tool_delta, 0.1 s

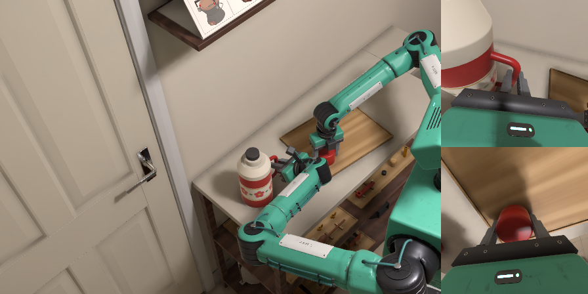R 190 1589 1302, 0 100 -1, 94 0 34, 67. L 9 1528 1233, -64 47 61, 69 0 72, 12. Base. Camera 1619, -9 75 65, 99 12 0

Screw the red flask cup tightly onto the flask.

R500499484500501495492 L501500499500501501495 B500500500
